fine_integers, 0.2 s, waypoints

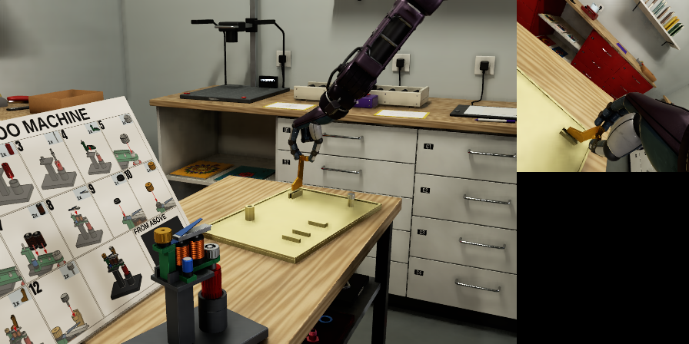R 400 -534 99, 4 -5 -100, 80 -60 7, 19, tips 13 23 104, 20 55 105, 5 55 105, -8 34 51, -18 33 46. Base. Camera 551 677 402, -4 -96 -27, -100 4 0
40001,-53373,9949,27546,13696,274,1913,1259,2315,10423,2040,5468,10524,531,5507,10523,-782,3359,5079,-1793,3315,4617,0,0,0

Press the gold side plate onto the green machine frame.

40106,-53409,10986,27553,13686,281,400,1281,2946,10279,1942,5296,10428,514,5214,10439,-834,3411,4999,-1786,3360,4524,23,-5,1
